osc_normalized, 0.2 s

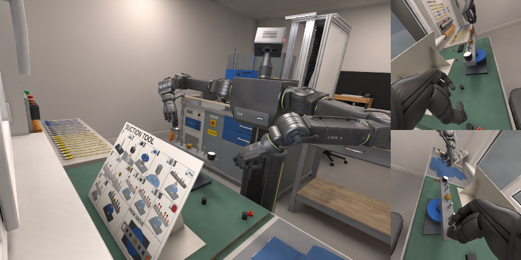R 415 -224 1027, -15 9 -98, 55 84 -1, 6, tips 13 27 105, 20 46 106, 5 47 105, -8 34 52, -18 33 47. L 440 210 982, -21 -15 -96, -57 82 0, 17, tips 14 -19 90, 14 -60 92, 5 -37 62, -8 -34 55, -18 -33 50. Base. Camera 998 533 1273, -66 -70 -27, -74 67 8

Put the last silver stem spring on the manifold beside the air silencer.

[0.085, 0.158, -0.005, 0.000, 0.005, -0.145, 1.00, 0.000, 0.000, 0.000, 0.000, 0.000, 0.000, 0.000, 0.000, 0.000, 0.000, 0.000, 0.000, 0.000, 0.000, 0.000, 0.001, 0.002, -0.001, 0.000, 0.000, 0.000, 0.57, 0.000, 0.000, 0.000, 0.000, 0.000, 0.000, 0.000, 0.000, 0.000, 0.000, 0.000, 0.000, 0.000, 0.000, 0.000, 0.000, 0.000, 0.000]
